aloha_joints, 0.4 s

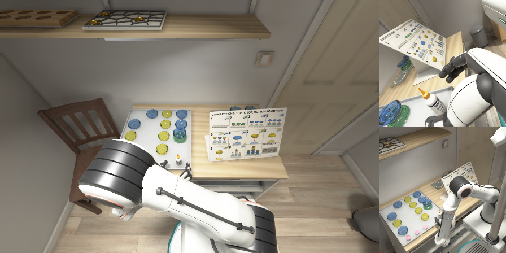R joints -77 47 120 -78 94 -143, 368 228 83, 90 -17 -41, -19 -98 -1, 97, tips 21 7 176, 34 125 178, 9 125 178, -14 57 94, -30 55 84. Torso joints 586. Base. Head 0 50. Camera 16 159 828, 64 0 -77, 0 -100 0
[-1.337, 0.829, 2.094, -1.364, 1.635, -2.490, 0.71, 0.021, 0.007, 0.176, 0.034, 0.125, 0.178, 0.009, 0.125, 0.178, -0.014, 0.057, 0.094, -0.030, 0.055, 0.084, 0.586, 0.000, 0.000, 0.000, -0.001, 0.881]

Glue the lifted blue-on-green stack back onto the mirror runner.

[-1.336, 0.809, 2.013, -1.251, 1.672, -2.382, 0.71, 0.021, 0.007, 0.176, 0.033, 0.125, 0.178, 0.009, 0.126, 0.178, -0.014, 0.057, 0.094, -0.030, 0.055, 0.084, 0.586, 0.000, 0.000, 0.000, -0.002, 0.881]
